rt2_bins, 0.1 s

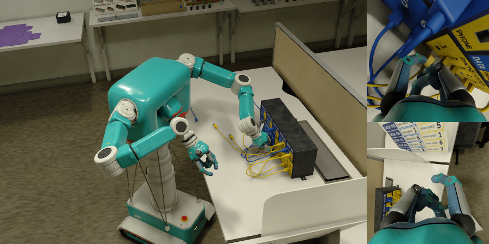R 531 -336 1023, 64 0 -77, -77 0 -64, 0, tips 0 18 96, 19 0 123, 0 -16 68, -18 0 123. L 571 199 756, 42 41 -81, 61 54 58, 0, tips 0 -18 96, 12 0 121, 0 16 67, -11 0 121. Base. Camera 1042 -1275 2014, -45 68 -58, 85 52 -7

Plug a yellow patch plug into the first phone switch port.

0 128 128 128 128 128 128 255 128 128 128 128 128 128 128 128 128 128 128 128 130 130 128 128 128 128 255 128 128 128 128 128 128 128 128 128 128 128 128 128 128 128
